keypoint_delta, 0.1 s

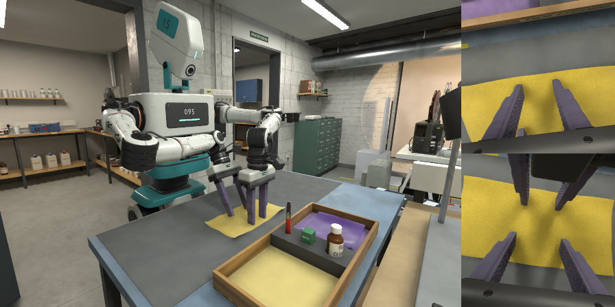R 24 344 714, 34 88 -33, -70 0 -72, 70. L 82 348 661, 0 100 0, -70 0 -72, 47. Base. Camera 364, 0 20 98, 100 1 0

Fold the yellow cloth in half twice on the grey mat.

R501503499 L500504500 B500500500
